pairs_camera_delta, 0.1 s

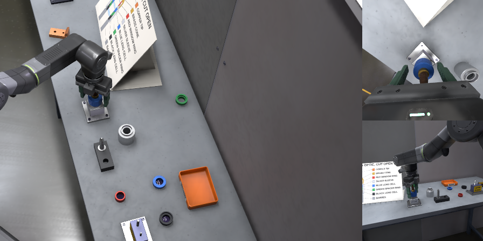R -295 -76 1799, -12 53 84, 92 37 -11, 76. Camera 1582, 12 -53 -84

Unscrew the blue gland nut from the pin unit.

position x=+0 y=+0 z=+0 rotation rx=-0.1 ry=+0.0 rz=+0.0 grip=-40
